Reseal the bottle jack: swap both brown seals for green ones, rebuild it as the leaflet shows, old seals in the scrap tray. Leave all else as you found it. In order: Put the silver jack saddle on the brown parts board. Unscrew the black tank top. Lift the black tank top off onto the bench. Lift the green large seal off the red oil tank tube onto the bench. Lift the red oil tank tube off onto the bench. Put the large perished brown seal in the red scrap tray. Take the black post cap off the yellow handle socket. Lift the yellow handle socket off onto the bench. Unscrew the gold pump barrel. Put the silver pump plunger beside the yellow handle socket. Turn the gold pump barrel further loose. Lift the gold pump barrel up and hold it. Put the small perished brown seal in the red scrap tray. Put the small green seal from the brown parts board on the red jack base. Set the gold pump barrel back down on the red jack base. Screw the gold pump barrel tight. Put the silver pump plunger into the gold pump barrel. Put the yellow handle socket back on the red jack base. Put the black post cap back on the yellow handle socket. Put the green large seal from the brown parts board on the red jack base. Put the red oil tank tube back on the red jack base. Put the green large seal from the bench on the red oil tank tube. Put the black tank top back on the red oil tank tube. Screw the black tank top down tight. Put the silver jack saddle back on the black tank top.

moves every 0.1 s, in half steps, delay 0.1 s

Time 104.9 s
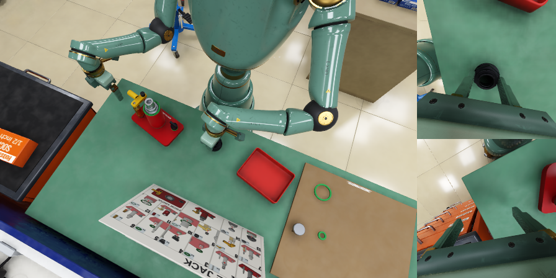C568 R404702384501600501581500441110e460666425 L505708331500600500442500419051e580646326

hold
hold
L499500502
L499502502
hold
L501504503
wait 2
L501504503500500500523
hold
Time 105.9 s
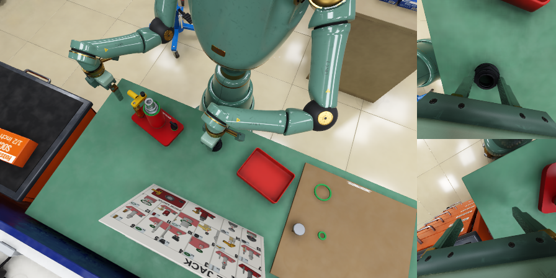C568 R404702384501600501581500441110e460666425 L505709331500600500442500419051e580646326

L500504500
hold
hold
hold
L502490501
L502480501
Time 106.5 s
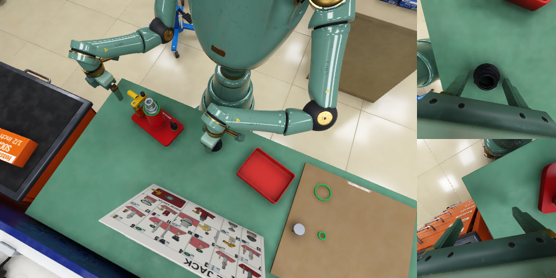C568 R404702384501600501581500441110e460666425 L505709331500600500442500419074e580647326

L500468500
L499462502
L499458502
L500458500
L502464501
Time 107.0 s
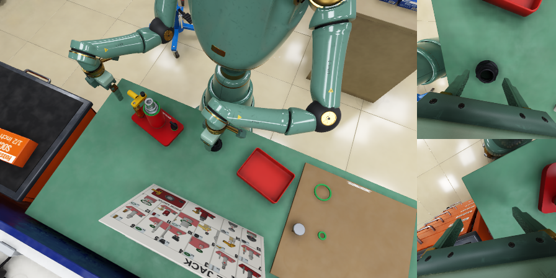C568 R404702384501600501581500441110e460666425 L505701331500600500442499419074e580643324

L502474501e500494496
L499486502
hold
hold
hold
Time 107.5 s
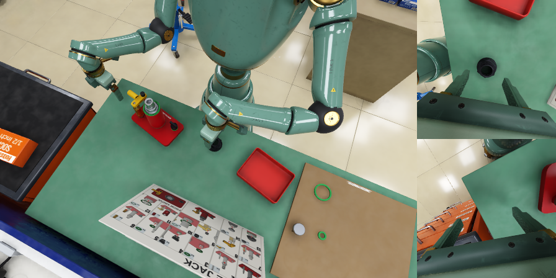C568 R404702384501600501581500441110e460666425 L505696331500600500442500419074e580641322

L502500501
hold
L503500499
hold
L502500501
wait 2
L491488505
L481472509
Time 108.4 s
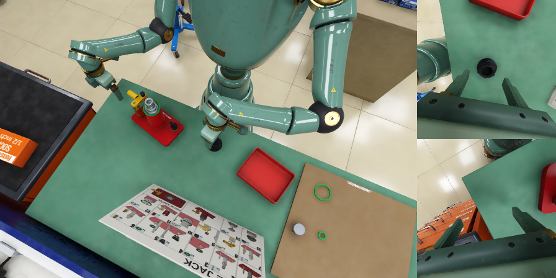C568 R404702384501600501581500441110e460666425 L506696331500600500442500419074e581641322

L468454515
L457444519
L455438520
L455438520
L457438521
